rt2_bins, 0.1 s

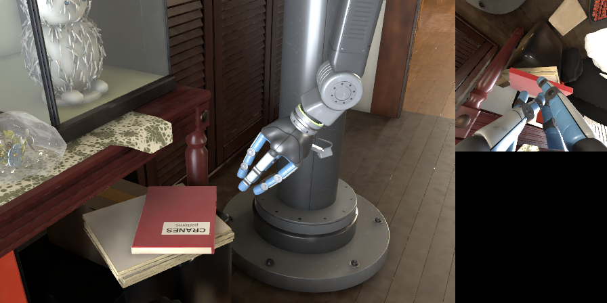R 249 -235 372, -26 -52 -82, 74 -65 18, 0, tips 0 22 136, 21 4 156, -1 31 157, -21 3 156. Camera 1012 -490 844, -86 23 -46, 26 97 -1

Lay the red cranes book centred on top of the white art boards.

0 125 125 125 124 131 117 255 128 128 128 128 128 128 128 128 128 128 128 128
